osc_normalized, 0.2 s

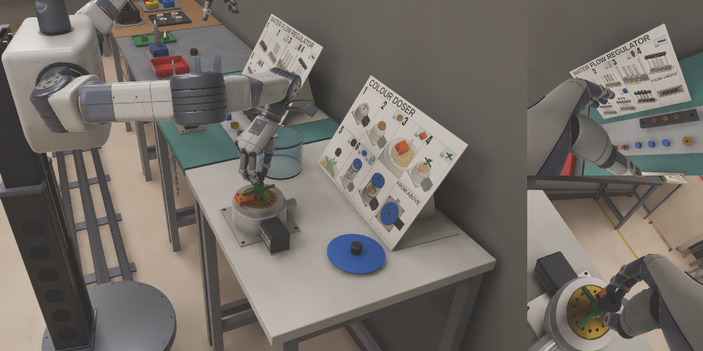R 485 -264 142, 1 -1 -100, -81 -59 0, 21, tips 15 28 124, 24 65 125, 6 64 125, -10 42 56, -22 42 51. L 479 277 384, 0 0 -100, -86 -52 0, 96, tips 15 12 123, 21 -106 124, 4 -106 125, -13 -107 122, -28 -104 102. Base. Camera 289 -1259 809, 17 82 -55, 98 -21 0

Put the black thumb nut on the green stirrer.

[-0.002, 0.000, -0.026, 0.000, 0.000, 0.000, 0.87, 0.000, 0.000, 0.000, 0.000, 0.000, 0.000, 0.000, 0.000, 0.000, 0.000, 0.000, 0.000, 0.000, 0.000, 0.000, 0.000, 0.000, 0.000, 0.000, 0.000, 0.000, -1.00, 0.000, 0.000, 0.000, 0.000, 0.000, 0.000, 0.000, 0.000, 0.000, 0.000, 0.000, 0.000, 0.000, 0.000, 0.000, 0.000, 0.000, 0.000]
